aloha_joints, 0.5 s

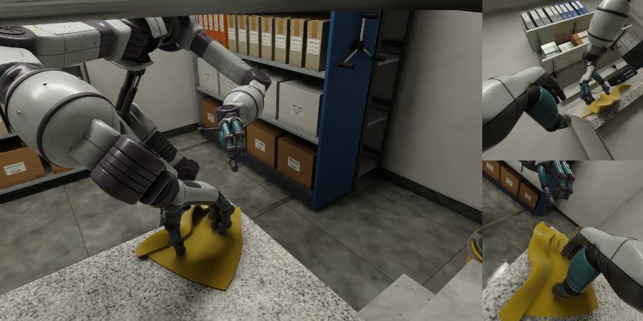R joints 85 98 -76 74 -40 68 88, 479 -797 882, 1 1 -100, 62 79 1, 75, tips 19 10 153, 30 106 155, 6 106 154. L joints 87 -6 -92 93 -37 -28 92, 511 -554 936, 30 -79 -53, -19 50 -85, 40, tips 21 -28 153, 30 -88 155, 6 -88 154. Torso joints 408. Camera 670 -1273 1339, -17 86 -48, 98 18 -3
[1.512, -0.099, -1.598, 1.618, -0.641, -0.493, 1.606, 0.34, 0.021, -0.028, 0.153, 0.030, -0.088, 0.155, 0.006, -0.088, 0.154, 1.490, 1.711, -1.334, 1.289, -0.691, 1.183, 1.542, 0.63, 0.019, 0.010, 0.153, 0.030, 0.106, 0.155, 0.006, 0.106, 0.154, 0.408]

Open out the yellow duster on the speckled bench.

[1.515, -0.100, -1.599, 1.618, -0.637, -0.495, 1.604, 0.34, 0.021, -0.027, 0.154, 0.030, -0.087, 0.155, 0.006, -0.088, 0.154, 1.509, 1.835, -1.428, 1.471, -0.642, 1.064, 1.570, 0.63, 0.023, 0.010, 0.154, 0.030, 0.105, 0.155, 0.006, 0.105, 0.155, 0.407]
